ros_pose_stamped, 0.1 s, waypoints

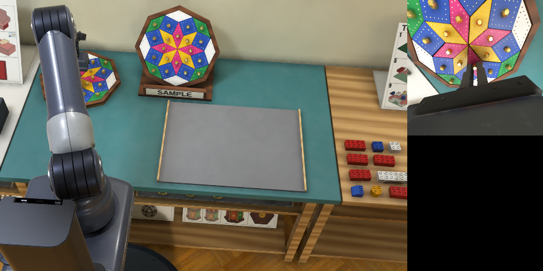R 613 165 49, -1 0 -100, -1 -100 0, 11. Base. Camera -560 -291 1296, 61 0 -79, 5 -100 4
pose: {position: {x: 0.6127, y: 0.1645, z: 0.0489}, orientation: {x: 1.000, y: -0.003, z: -0.003, w: 0.001}}
gripper: {position: 0.0106}
base: {forward: 0.0000, left: 0.0000, turn_left: 0.000}

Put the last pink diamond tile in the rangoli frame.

pose: {position: {x: 0.6143, y: 0.1654, z: 0.0386}, orientation: {x: 1.000, y: -0.003, z: -0.003, w: 0.001}}
gripper: {position: 0.0000}
base: {forward: 0.0001, left: 0.0000, turn_left: 0.000}
